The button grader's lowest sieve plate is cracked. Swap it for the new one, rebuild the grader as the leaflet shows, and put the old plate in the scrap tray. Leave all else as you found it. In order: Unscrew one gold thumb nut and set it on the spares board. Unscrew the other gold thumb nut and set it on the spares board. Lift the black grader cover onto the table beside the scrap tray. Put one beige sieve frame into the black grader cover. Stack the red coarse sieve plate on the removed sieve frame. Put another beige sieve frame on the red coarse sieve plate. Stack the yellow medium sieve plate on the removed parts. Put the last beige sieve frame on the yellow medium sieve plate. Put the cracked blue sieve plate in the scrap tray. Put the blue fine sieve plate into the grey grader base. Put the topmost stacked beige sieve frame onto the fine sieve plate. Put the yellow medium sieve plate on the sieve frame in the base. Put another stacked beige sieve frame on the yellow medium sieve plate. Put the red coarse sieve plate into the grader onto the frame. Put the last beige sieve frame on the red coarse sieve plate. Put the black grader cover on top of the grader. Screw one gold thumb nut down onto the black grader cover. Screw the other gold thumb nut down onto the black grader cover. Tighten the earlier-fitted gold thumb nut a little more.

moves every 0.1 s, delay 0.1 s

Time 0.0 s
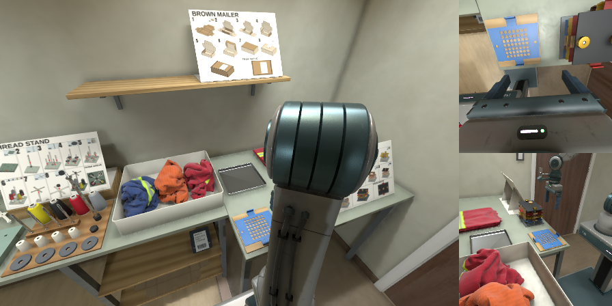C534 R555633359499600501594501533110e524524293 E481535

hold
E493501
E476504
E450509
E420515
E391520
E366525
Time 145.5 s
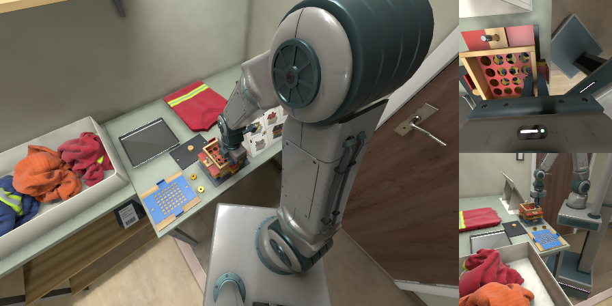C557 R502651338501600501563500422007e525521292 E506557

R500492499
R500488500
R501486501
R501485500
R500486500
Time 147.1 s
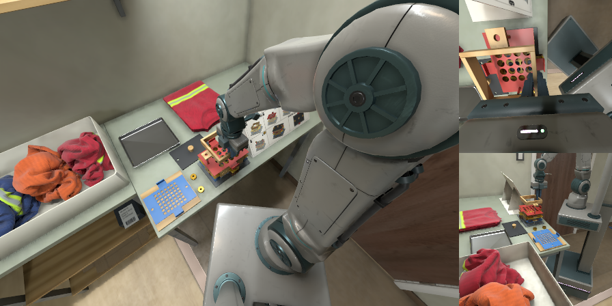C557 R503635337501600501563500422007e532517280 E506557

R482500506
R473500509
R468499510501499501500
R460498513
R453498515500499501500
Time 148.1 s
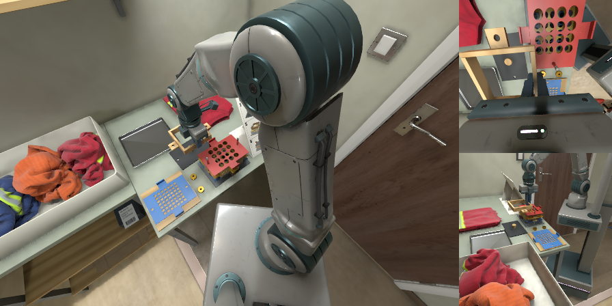C557 R467634348501600501564500423007e514524295 E506557

R480528506e476515514
R494533504
R500533502
R503533501
R503533500
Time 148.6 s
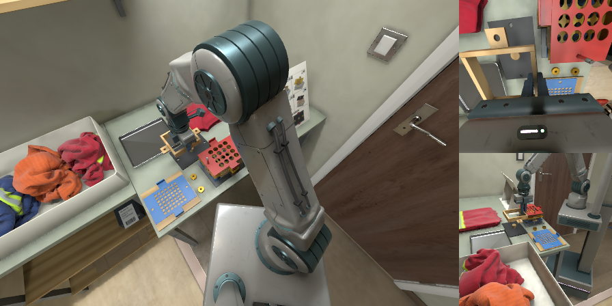C557 R457648351501600501565500424007e503532303 E506557

R501530500
R500526500
R500522499
R501519498
R501511499
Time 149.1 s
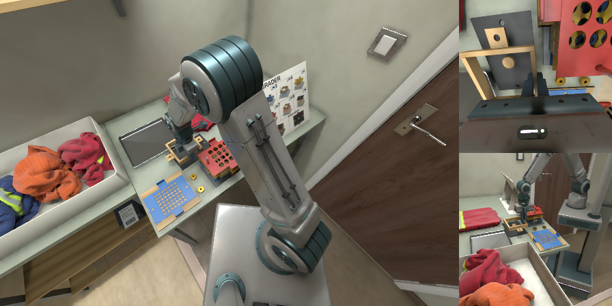C557 R458663351501600501565500424007e497538309 E506557

hold
hold
hold
R500503500
R499506500
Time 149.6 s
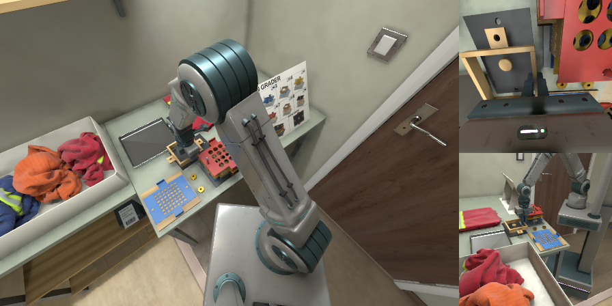C557 R458666351501600501565500424007e496540310 E506557

R499508500
R500508500
R500509500
R500508500
R500507500
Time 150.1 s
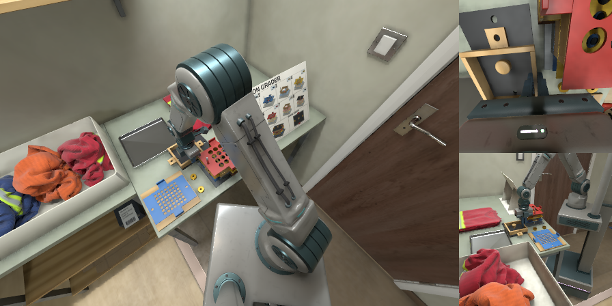C557 R458670351501600501565500424007e494542311 E506557

R500506499
hold
hold
hold
R500501500500500500514
R500501500500500500512
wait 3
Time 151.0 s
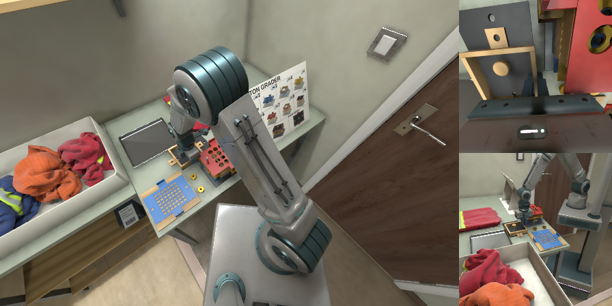C557 R458672351501600501565501424007e493543312 E506557

hold
hold
hold
R501491499
R501482499
R501473499
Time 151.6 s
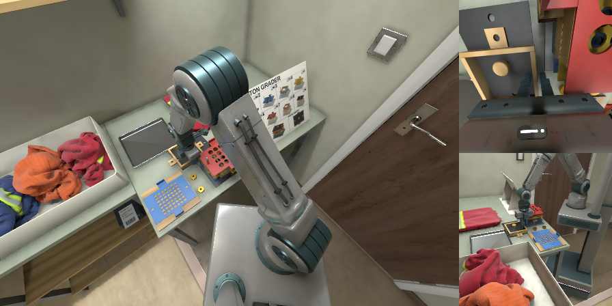C557 R458671350501600501565500424019e494542311 E506557

R501469500
R503462502
R507457504500501500504
R513457508500502500500
R520462512500503500497
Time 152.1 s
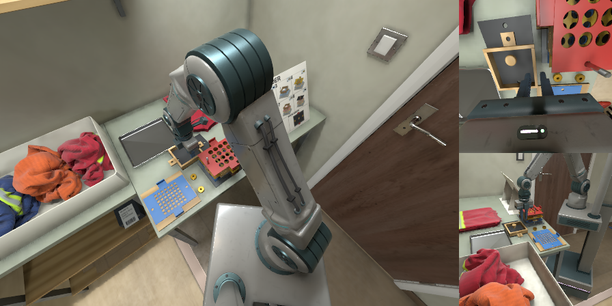C557 R459654351500600502564501423023e501534304 E506557

R529476518
R535490523
R535498523
R531499520
R524501514
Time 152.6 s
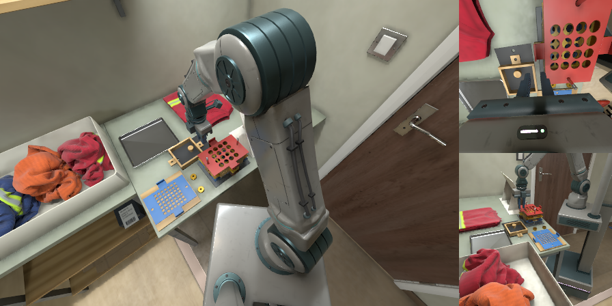C557 R473643360500600501562501422020e511529303 E506557

R516505510
R507509505
R502511501
R500508500
hold
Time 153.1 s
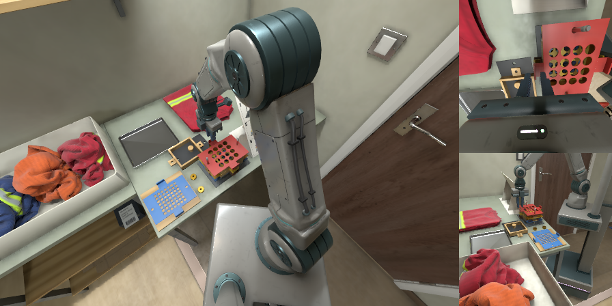C557 R481645365500600501562501422020e513530307 E506557

hold
hold
R500503500500500500503
R500507501500500500497
R500509501
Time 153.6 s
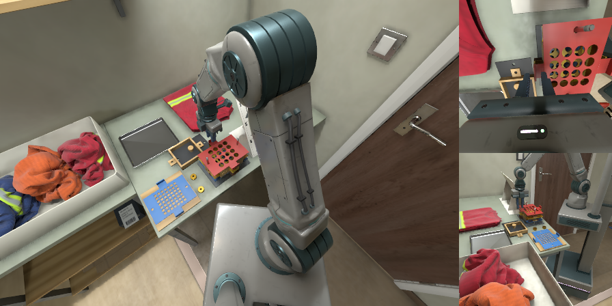C557 R481647365500600502562501422023e512530307 E506557

R500509501
R500508500
R500507500
hold
R500501500500500500503
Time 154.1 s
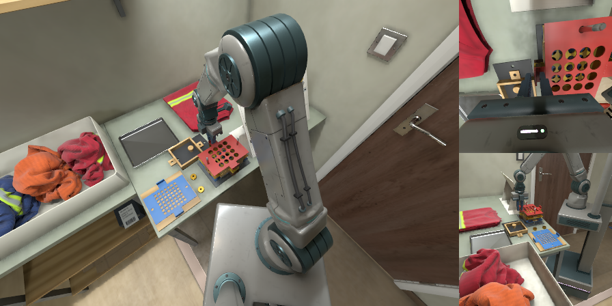C557 R481652365501600501562501422017e511532310 E506557

hold
R500500500500500500496
hold
hold
R500500500500500500484
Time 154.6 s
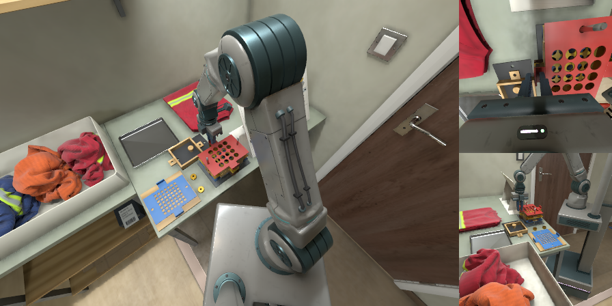C557 R480652365501600501562501422016e511532310 E506557

hold
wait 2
R500497501
R500495501
R501493500
R501493500
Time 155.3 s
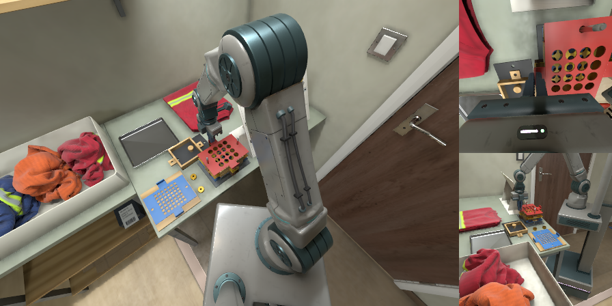C557 R480651366500600501562501422004e511532310 E506557

hold
R501498500
hold
hold
R501495499
R501491499
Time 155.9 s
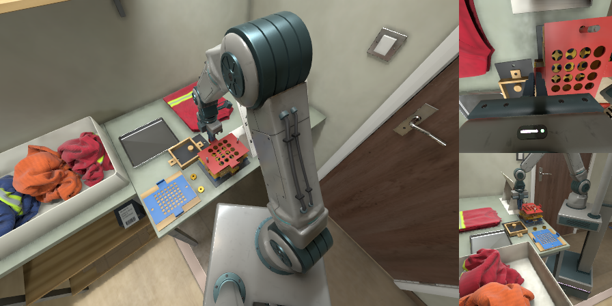C557 R481649366500600502562501422004e512531309 E506557

R501487499
R500485500
R500485500
R501485499
R501485499
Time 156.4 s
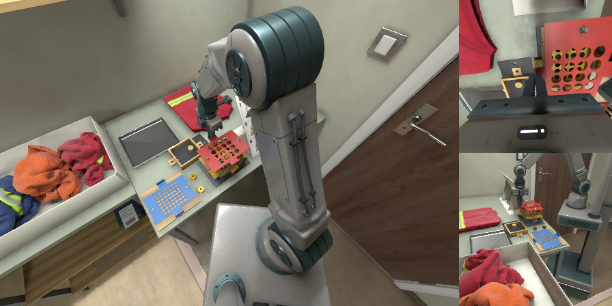C557 R481643366500600502562501422004e514529306 E506557

R500483500
R495482502
R488481504
R477488506
R466495508
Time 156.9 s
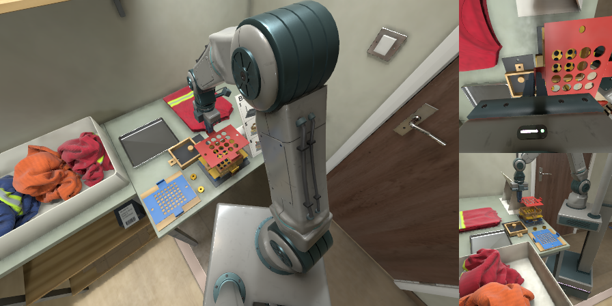C557 R479634366500600502562501422004e515527303 E506557

R456500512
R451500513
R448500513
R448501512
R448501512
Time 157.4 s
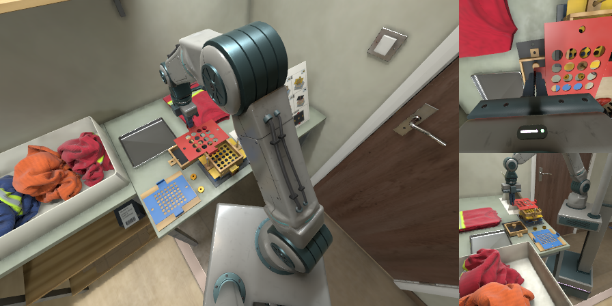C557 R457633372501600501562500422004e503535309 E506557

R451502512
R460510511
R470520508
R484527505
R494529503
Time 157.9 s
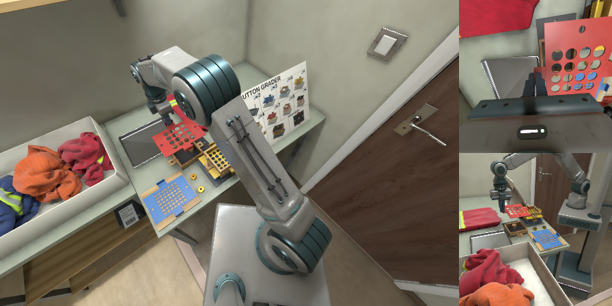C557 R434638377501600501562500422004e489549316 E506557

R500529501
R501529500
R501529499
R502528499
R501523500
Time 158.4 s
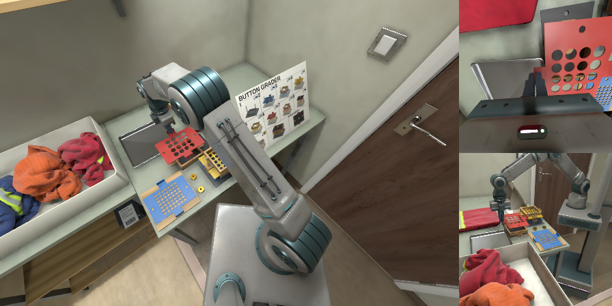C557 R432653378501600501562501422004e486556320 E506557

R501517500
R501509500
R501503500
hold
hold
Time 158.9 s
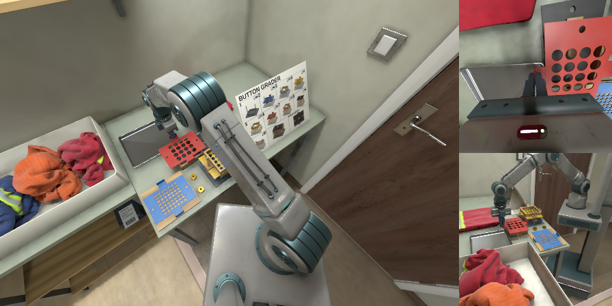C557 R433661378500600502562501422004e484559322 E506557

R500503500
R501506500
R501509500
R501508500
R501508500
R501507500
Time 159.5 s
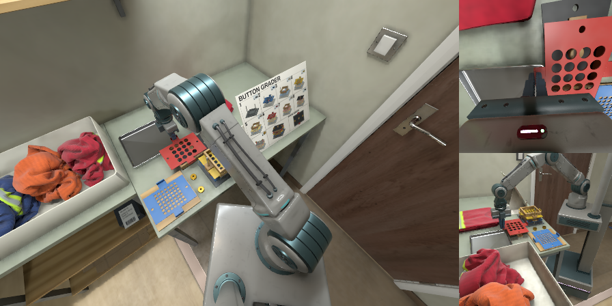C557 R433664378500600502562501422004e483561322 E506557

R501504500
hold
hold
R500501500500500500514
R500501500500500500513
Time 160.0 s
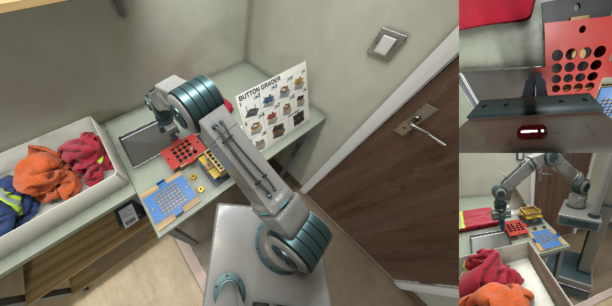C557 R433666378501600501562500422004e483562323 E506557

hold
hold
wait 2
R500491501500500501500
R500481501
R502471499
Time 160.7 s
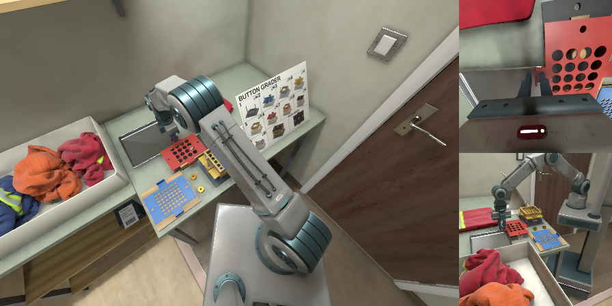C557 R433665378501600501562501422017e483561323 E506557

R506465495
R512460492
R519458489
R529467483
R537479477
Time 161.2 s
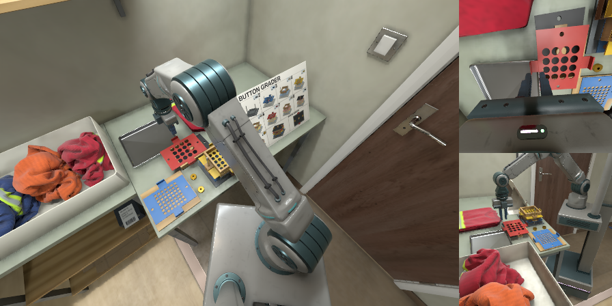C557 R437647376500600501562501422017e490549317 E506557

R543491474
R546497474
R547500473
R547501473
R547501473
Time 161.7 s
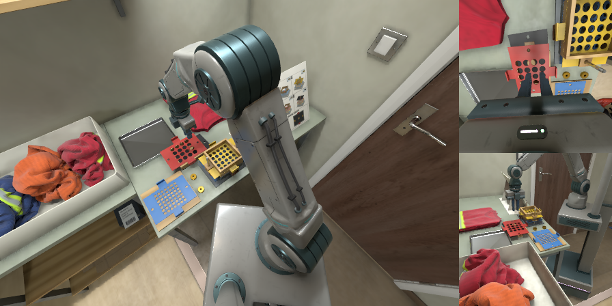C557 R459642363500600502562501422017e504533306 E506557

R547500474
R548499473
R547498472
R547498473
R545499474
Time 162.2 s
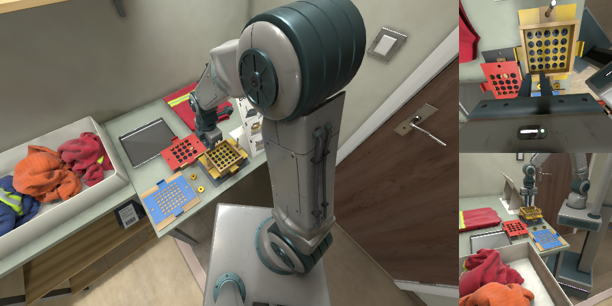C557 R484642349500600502562501422017e518523295 E506557

R540502477
R532506480
R521512487
R510517493
R503518498
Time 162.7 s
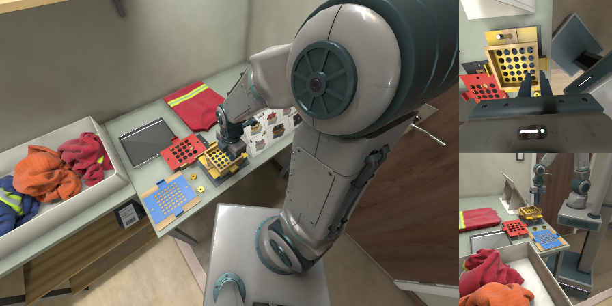C557 R502644338500600502562501422017e528519287 E506557

R500515500
R499508501
hold
R500500500
hold
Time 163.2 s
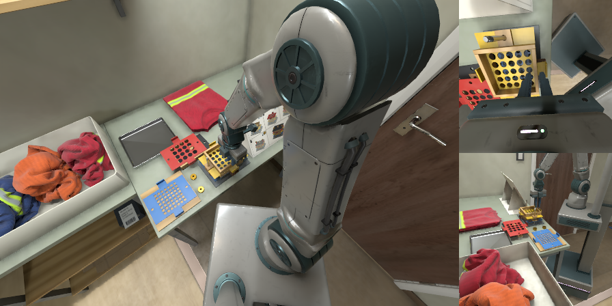C557 R502650338500600501562501422017e525520291 E506557

R500501500
R501505500
R501511499
R501514499
R499514500
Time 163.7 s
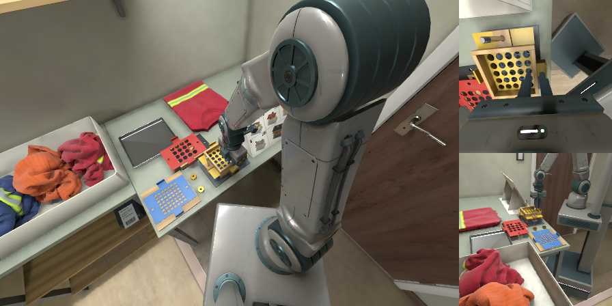C557 R503652338500600501562501422017e524521293 E506557

R499513500
R500512500
R500507500
hold
hold
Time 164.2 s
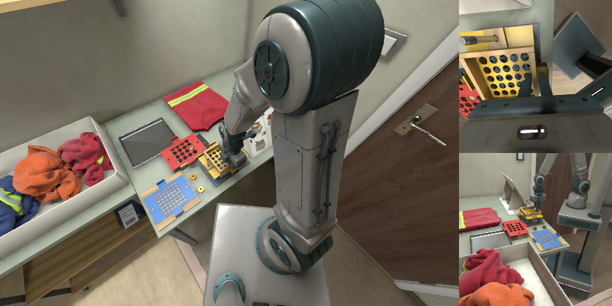C557 R503658337500600501562501422017e521523298 E506557

hold
R500500500500500500484
hold
hold
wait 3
R501495500
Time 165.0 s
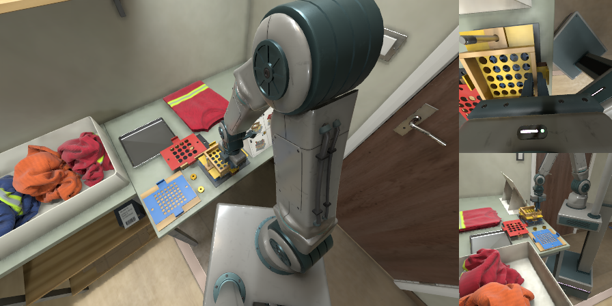C557 R502658337500600501562501422007e521523298 E506557

R501489500
R501485500
R501485499
R501484500
R501484501
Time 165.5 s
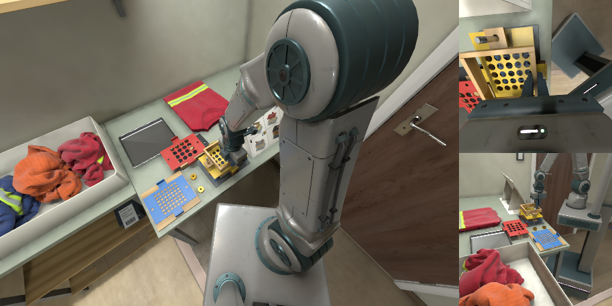C557 R503652337500600501562501422007e524521293 E506557

R500484500
R500484500
R501484500
R501484500
R500484500
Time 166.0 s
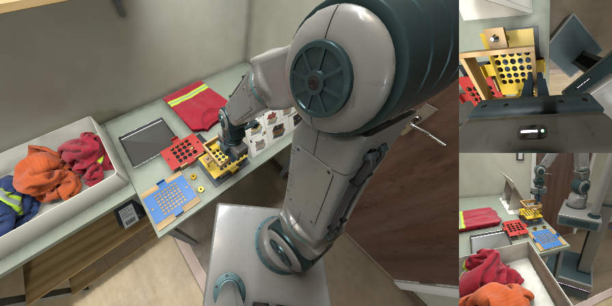C557 R503644338500600501562501422007e528519287 E506557

R500483500
R499483500
R498482500
R489484502
R478487506
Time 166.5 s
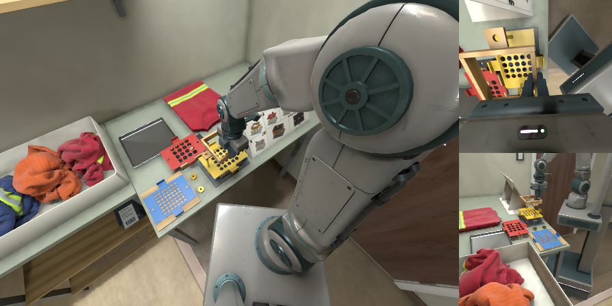C557 R502635338500600501562501422007e532517281 E506557

R465493510
R457497512
R451501514
R449502515
R448502514
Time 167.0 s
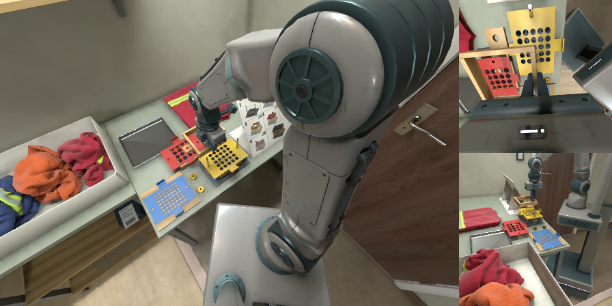C557 R482633343501600501562500422007e524519287 E506557

R449501513
R452504511
R458509510
R471518508
R483527506
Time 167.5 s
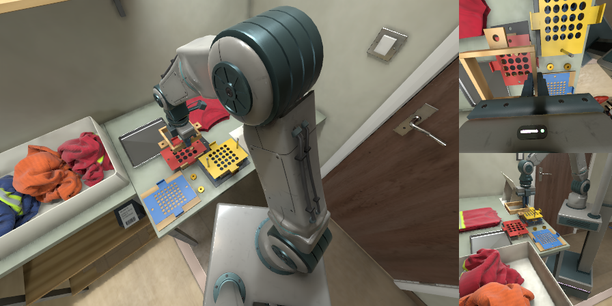C557 R458636349501600501562500422007e510527297 E506557

R493532504
R498532502
R500531500
R500529499
R500525499
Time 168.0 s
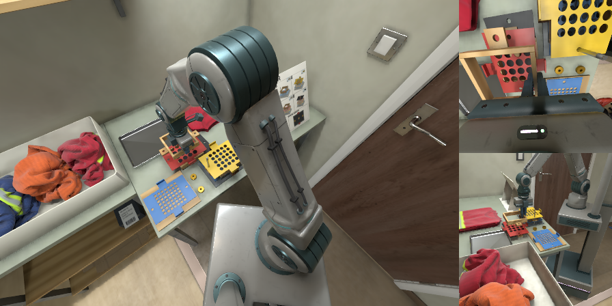C557 R455651351500600501562500422007e501534304 E506557

R500518500
R501509500
hold
hold
hold
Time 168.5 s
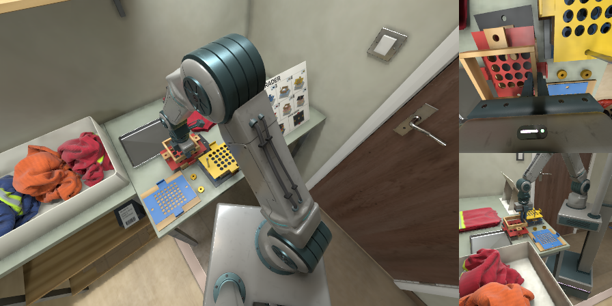C557 R455659350500600501562501422007e498537307 E506557

R500503500
R500505500
R500506500
R500506500
R501507500
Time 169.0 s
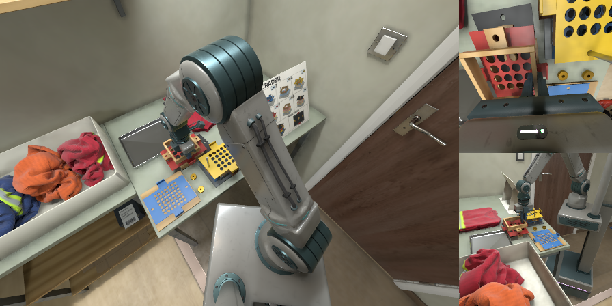C557 R455661350500600501562501422007e497538308 E506557

R501507500
R501506500
R500506500
hold
R500501500
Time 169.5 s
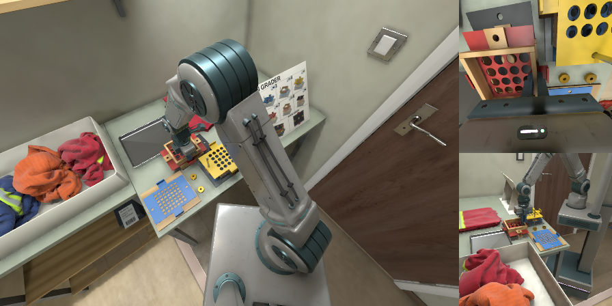C557 R455664350500600501562501422007e496539309 E506557

hold
hold
R500500500500500500514
R500500500500500500510
hold
hold
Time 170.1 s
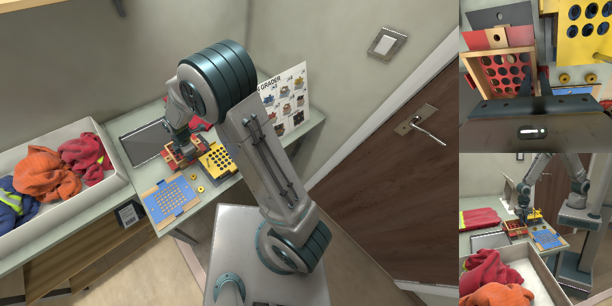C557 R455664350500600501562501422017e496540310 E506557

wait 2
R501492500
R501483500
R505474501
R510471504500500500504
R521472511
